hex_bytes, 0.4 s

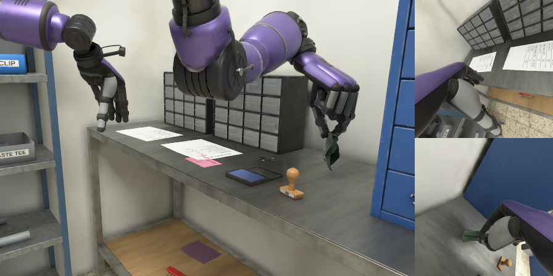R 371 186 942, -1 100 1, 75 1 -67, 0, tips 27 72 215, 28 98 217, 11 79 109, -18 76 98, -39 73 89. L -347 200 1160, 0 100 0, -11 0 -99, 168, tips 26 19 216, 37 -182 218, 7 -183 219, -22 -184 213, -49 -181 180. Camera 1207, 0 22 98, 100 -1 0

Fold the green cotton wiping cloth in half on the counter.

88093B8EE7F87F87E4FFF800800800800800800800800800800800800800800800800800800800800800000800800800800800800800800800800800800800800800
